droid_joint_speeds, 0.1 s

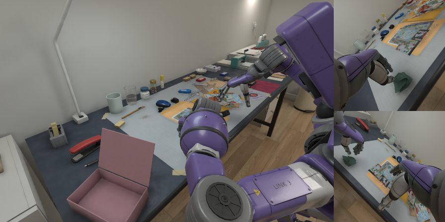R joints 148 35 -72 126 -97 96 -104, 460 -30 162, -1 0 -100, 97 26 -1, 96, tips 15 -12 123, 21 106 124, 4 106 125, -13 107 122. L joints 146 70 -92 127 78 -67 40, 515 199 62, 0 1 -100, -93 37 0, 13, tips 15 -33 125, 21 -61 125, 4 -60 125, -13 -61 122. Torso joints 177. Camera 176 649 526, 62 -60 -51, -71 -71 -4

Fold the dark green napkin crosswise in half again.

[0.00, 0.00, 0.00, 0.00, 0.00, 0.00, 0.00, 0.00, 0.000, 0.000, 0.000, 0.000, 0.000, 0.000, 0.000, 0.000, 0.000, 0.000, 0.000, 0.000, -0.11, 0.08, 0.05, -0.12, 0.40, 0.23, -0.96, 0.87, 0.000, 0.000, 0.000, 0.000, 0.000, 0.000, 0.000, 0.000, 0.000, 0.000, 0.000, 0.000, 0.000]
